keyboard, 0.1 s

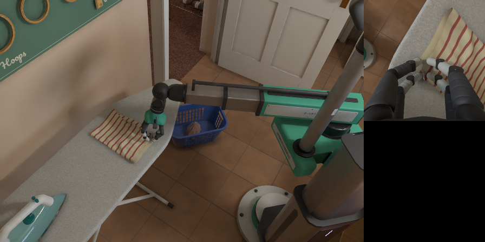R -103 1149 801, -20 95 -26, -98 -20 0, 9, tips 19 -12 146, 18 13 147, -18 12 147, -18 -13 147. Camera 2054, 3 79 61, 100 -3 0

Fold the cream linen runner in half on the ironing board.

> x8 thumb 0 2 0 index 0 -1 0 middle 0 -2 0 ring 0 2 0
